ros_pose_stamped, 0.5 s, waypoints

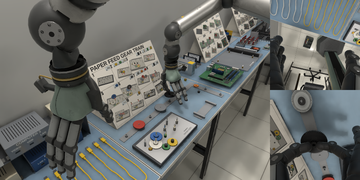R 507 -253 858, -4 1 -100, -91 42 4, 9, tips 0 -16 129, 23 82 143, 0 10 130, -23 91 138. L 474 340 1120, 0 0 -100, 0 -100 0, 126, tips 0 76 145, 23 -74 147, 0 -74 147, -23 -74 147. Base. Camera 233 533 1426, 44 -71 -55, -87 -49 -5
right_pose: {position: {x: 0.5068, y: -0.2530, z: 0.8580}, orientation: {x: 0.540, y: -0.842, z: -0.015, w: 0.011}}
right_gripper: {position: 0.0086}
right_thumb: {thumb_x: 0.0000, thumb_y: -0.0159, thumb_z: 0.1290}
right_index: {index_x: 0.0230, index_y: 0.0822, index_z: 0.1433}
right_middle: {middle_x: 0.0000, middle_y: 0.0104, middle_z: 0.1302}
right_ring: {ring_x: -0.0230, ring_y: 0.0913, ring_z: 0.1384}
left_pose: {position: {x: 0.4744, y: 0.3403, z: 1.1198}, orientation: {x: 1.000, y: 0.000, z: -0.001, w: 0.000}}
left_gripper: {position: 0.1261}
left_thumb: {thumb_x: 0.0000, thumb_y: 0.0757, thumb_z: 0.1449}
left_index: {index_x: 0.0230, index_y: -0.0741, index_z: 0.1465}
left_middle: {middle_x: 0.0000, middle_y: -0.0741, middle_z: 0.1465}
left_ring: {ring_x: -0.0230, ring_y: -0.0741, ring_z: 0.1465}
base: {forward: 0.0000, left: 0.0000, turn_left: 0.000}

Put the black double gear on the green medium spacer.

right_pose: {position: {x: 0.4925, y: -0.2103, z: 0.8885}, orientation: {x: 0.540, y: -0.841, z: -0.015, w: 0.011}}
right_gripper: {position: 0.0000}
right_thumb: {thumb_x: 0.0000, thumb_y: -0.0124, thumb_z: 0.1274}
right_index: {index_x: 0.0230, index_y: 0.0827, index_z: 0.1429}
right_middle: {middle_x: 0.0000, middle_y: 0.0058, middle_z: 0.1277}
right_ring: {ring_x: -0.0230, ring_y: 0.0916, ring_z: 0.1386}
left_pose: {position: {x: 0.4740, y: 0.3404, z: 1.1208}, orientation: {x: 1.000, y: 0.000, z: -0.001, w: 0.001}}
base: {forward: -0.0004, left: 0.0005, turn_left: 0.000}
